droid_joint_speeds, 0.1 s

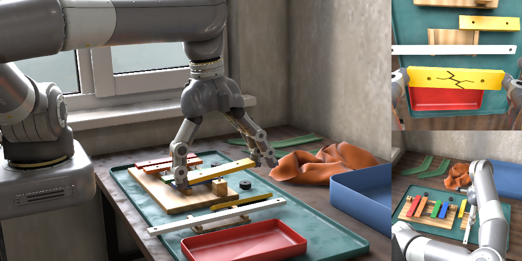R joints 113 65 107 127 -92 99 -13, 372 -245 892, 10 1 -100, 100 1 10, 131, tips 0 -79 176, 30 95 176, 0 75 179, -30 95 177. Torso joints 605. Camera 22 -1067 1197, 34 91 -25, 93 -36 -5

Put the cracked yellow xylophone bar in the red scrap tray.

[-0.02, 0.50, 0.08, -0.43, -0.68, 0.70, -0.71, 0.24, 0.000, 0.000, 0.000, 0.000, 0.000, 0.000, 0.000, 0.000, 0.000, 0.000, 0.000, 0.000, -0.025]
